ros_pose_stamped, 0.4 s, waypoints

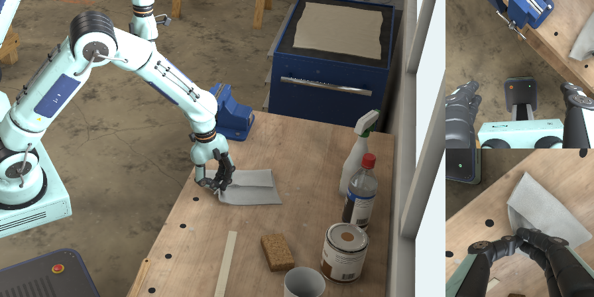R 588 -384 45, 18 -7 -98, 98 10 17, 0, tips 0 -4 172, 15 3 174, -15 9 177. L 532 -12 271, 0 0 -100, 0 -100 0, 152, tips 0 92 177, 15 -91 178, -15 -91 178. Camera -68 -1510 1131, 41 69 -59, 87 -49 3
right_pose: {position: {x: 0.5878, y: -0.3835, z: 0.0446}, orientation: {x: 0.669, y: 0.737, z: 0.033, w: 0.093}}
right_gripper: {position: 0.0000}
right_thumb: {thumb_x: 0.0000, thumb_y: -0.0044, thumb_z: 0.1723}
right_index: {index_x: 0.0152, index_y: 0.0025, index_z: 0.1743}
right_middle: {middle_x: -0.0152, middle_y: 0.0095, middle_z: 0.1774}
left_pose: {position: {x: 0.5321, y: -0.0124, z: 0.2708}, orientation: {x: 1.000, y: 0.000, z: 0.000, w: 0.000}}
left_gripper: {position: 0.1523}
left_thumb: {thumb_x: 0.0000, thumb_y: 0.0921, thumb_z: 0.1766}
left_index: {index_x: 0.0152, index_y: -0.0906, index_z: 0.1780}
left_middle: {middle_x: -0.0152, middle_y: -0.0906, middle_z: 0.1780}

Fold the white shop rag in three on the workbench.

right_pose: {position: {x: 0.5893, y: -0.3848, z: 0.0466}, orientation: {x: 0.669, y: 0.736, z: 0.034, w: 0.095}}
right_thumb: {thumb_x: 0.0000, thumb_y: 0.0141, thumb_z: 0.1619}
right_index: {index_x: 0.0152, index_y: -0.0106, index_z: 0.1677}
right_middle: {middle_x: -0.0152, middle_y: -0.0112, middle_z: 0.1668}
left_pose: {position: {x: 0.5319, y: -0.0126, z: 0.2709}, orientation: {x: 1.000, y: 0.000, z: 0.000, w: 0.000}}
